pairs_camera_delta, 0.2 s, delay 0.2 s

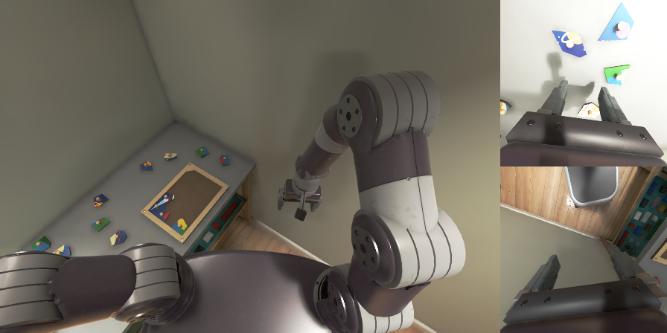R 147 125 732, 0 56 83, -100 -5 3, 94. L -621 500 597, 1 55 84, -79 51 -33, 58. Base. Camera 1599, 0 -56 -83

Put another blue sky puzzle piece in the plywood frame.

R: position x=+0 y=+0 z=+0 | L: position x=-35 y=+57 z=-24 rotation rx=-0.7 ry=-0.5 rz=+0.2 | base forward=+0 left=+0 turn_left=+0.0
